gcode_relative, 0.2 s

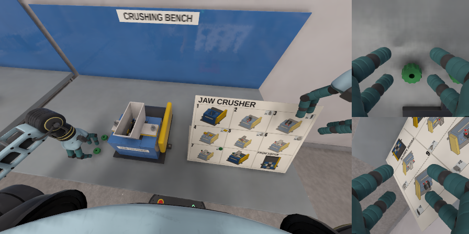R 331 -332 314, 0 -1 -100, 87 49 0, 36, tips 19 -26 131, 19 26 131, -19 26 131, -19 -26 131. L 300 420 37, 0 0 -100, 100 -4 0, 42, tips 19 29 131, 19 -29 131, -19 -29 131, -19 29 131. Camera 126 7 550, 60 5 -79, 9 -100 0

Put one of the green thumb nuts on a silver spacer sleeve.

T1 G91 G1 X0.0 Y0.0 Z0.0 A0.0 B0.0 C0.0 S36.8
T2 G91 G1 X0.5 Y-1.5 Z-4.1 A0.0 B0.0 C0.0 S41.9
